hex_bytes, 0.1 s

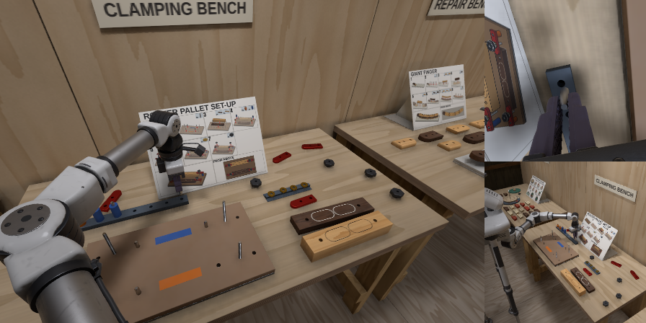R -206 504 565, -1 100 1, 36 1 -93, 9. Base. Head -18 36. Camera 583, 0 58 81, 100 0 0

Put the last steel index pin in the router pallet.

8218E5780800800800FFF800800800800800
